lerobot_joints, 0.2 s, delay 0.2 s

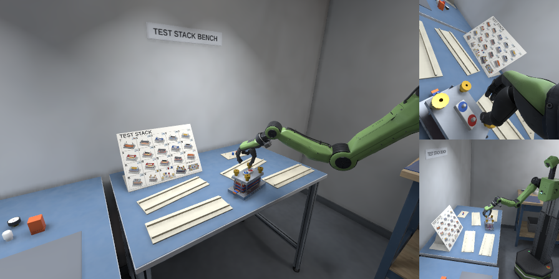R joints 32 11 80 -71 3, 660 -278 138, 6 -14 -99, 99 -13 8, 36, tips 15 21 124, 24 72 125, 6 72 125, -10 41 66. Torso joints 790. Base. Camera 539 613 559, 31 -89 -32, -94 -33 1
{"j1.pos": 31.7, "j2.pos": 11.3, "j3.pos": 80.4, "j4.pos": -71.4, "j5.pos": 2.9, "grip.pos": 38, "thumb_x.pos": 15.3, "thumb_y.pos": 20.9, "thumb_z.pos": 123.9, "index_x.pos": 23.9, "index_y.pos": 72.1, "index_z.pos": 125.3, "middle_x.pos": 6.4, "middle_y.pos": 71.8, "middle_z.pos": 125.5, "ring_x.pos": -9.8, "ring_y.pos": 40.5, "ring_z.pos": 66.0, "t1.pos": 789.6, "forward.pos": 0.0, "left.pos": 0.0, "turn_left.pos": 0.0}

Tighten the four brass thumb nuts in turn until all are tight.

{"j1.pos": 28.8, "j2.pos": 13.2, "j3.pos": 80.9, "j4.pos": -69.0, "j5.pos": -16.3, "grip.pos": 38, "thumb_x.pos": 15.2, "thumb_y.pos": 21.0, "thumb_z.pos": 123.9, "index_x.pos": 24.2, "index_y.pos": 71.9, "index_z.pos": 125.3, "middle_x.pos": 5.7, "middle_y.pos": 71.7, "middle_z.pos": 125.5, "ring_x.pos": -9.8, "ring_y.pos": 40.5, "ring_z.pos": 66.1, "t1.pos": 789.6, "forward.pos": 0.0, "left.pos": 0.0, "turn_left.pos": 0.0}
